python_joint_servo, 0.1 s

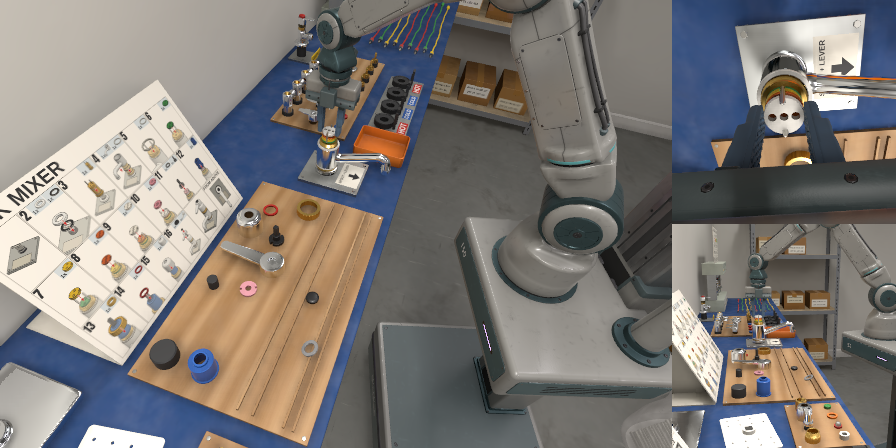R joints 28 31 -14 97 9 53 63, 475 -321 128, 1 0 -100, -95 31 -1, 32. Torso joints 531. Camera 499 431 641, -6 -66 -75, -100 -1 9
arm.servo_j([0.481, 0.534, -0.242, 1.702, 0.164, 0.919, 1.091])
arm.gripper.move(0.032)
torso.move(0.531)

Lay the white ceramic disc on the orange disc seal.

arm.servo_j([0.483, 0.539, -0.241, 1.706, 0.166, 0.909, 1.089])
arm.gripper.move(0.026)
